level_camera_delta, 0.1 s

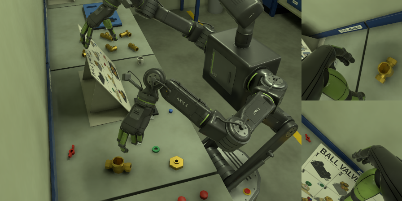R -197 594 1025, 0 100 0, -90 0 -43, 96, tips 15 -12 123, 21 106 124, 4 106 125, -13 107 122, -28 104 102. L -66 755 667, 0 100 0, 60 -1 80, 68, tips 15 -5 124, 24 -87 125, 6 -89 125, -10 -40 66, -21 -39 60. Base. Camera 928, -1 66 75, 100 1 0

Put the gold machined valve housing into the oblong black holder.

R499500500500500500500 L469544505500472500494t500495500i500503500m500503500r500500500l500500500 B500500500
